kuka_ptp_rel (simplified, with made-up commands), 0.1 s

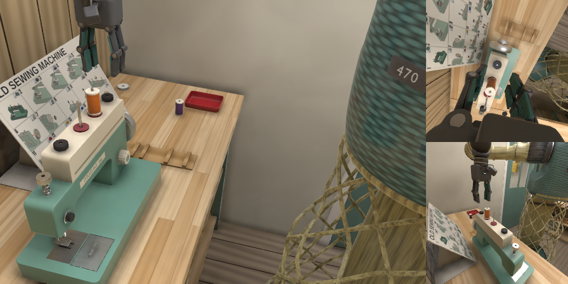R joints 93 95 81 129 86 85 -16, 476 -503 346, 0 0 -100, -78 63 0, 50. Torso joints 840. Base. Camera 634 266 694, -41 -70 -58, -89 45 9

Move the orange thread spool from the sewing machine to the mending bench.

PTP_REL {A1 0.04, A2 -1.85, A3 -0.30, A4 -0.43, A5 -0.04, A6 -0.28, A7 1.42}
